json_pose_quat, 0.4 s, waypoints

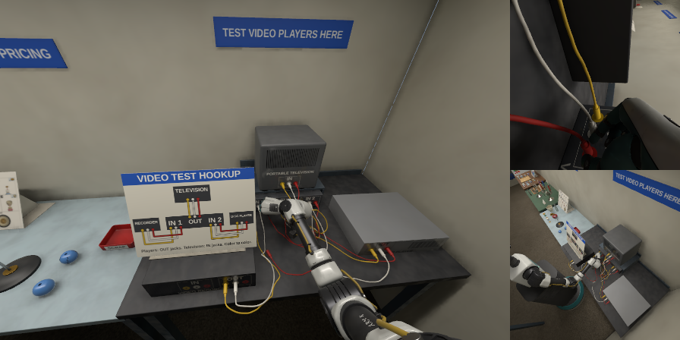R 629 -315 50, 73 -18 -66, 32 94 10, 7, tips 15 31 125, 15 62 125, 6 44 74, -10 40 66, -21 39 60. Base. Head -21 32. Camera 87 -37 688, 77 -31 -56, -37 -93 1
{"arm": {"position": [0.629, -0.315, 0.050], "rotation": [0.410, 0.171, 0.896, -0.022], "gripper": 0.007, "thumb": [0.015, 0.031, 0.125], "index": [0.015, 0.062, 0.125], "middle": [0.006, 0.044, 0.074], "ring": [-0.010, 0.040, 0.066], "little": [-0.021, 0.039, 0.060]}, "base": [0.000, 0.000, 0.000], "head": [-0.374, 0.565]}

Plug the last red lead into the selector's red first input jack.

{"arm": {"position": [0.630, -0.314, 0.045], "thumb": [0.015, 0.032, 0.125], "index": [0.015, 0.063, 0.125]}}
